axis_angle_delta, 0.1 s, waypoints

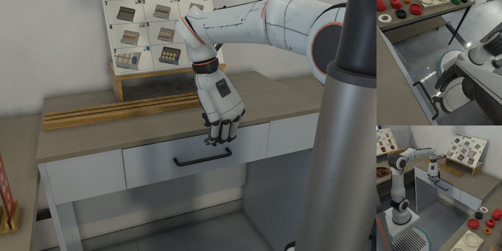R 534 2 176, 50 5 -86, -76 -44 -47, 24, tips 21 44 177, 30 89 178, 6 89 178, -18 90 173, -40 93 155. Base. Camera -208 331 583, 85 -29 -44, -33 -95 -1

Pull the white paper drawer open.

position: 0.0 0.0 -0.2; rotation: 0.51 -0.09 -0.86 5.2; thumb: 0.0 -0.1 0.0; index: 0.0 0.0 0.0; middle: 0.0 0.1 0.0; ring: 0.0 0.0 0.0; little: 0.0 0.0 0.0
base: 0.0 0.0 0.0
